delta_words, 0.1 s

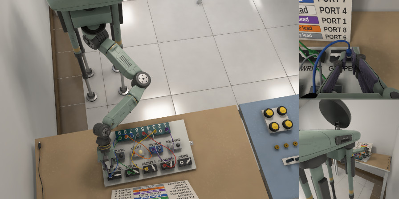R -132 1463 212, 14 68 -72, -98 0 -19, 13. Base. Camera 1533, 5 92 40, 100 -6 0

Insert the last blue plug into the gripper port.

R down 12 tipaway 1 tipleft 1 close 13 B500500500
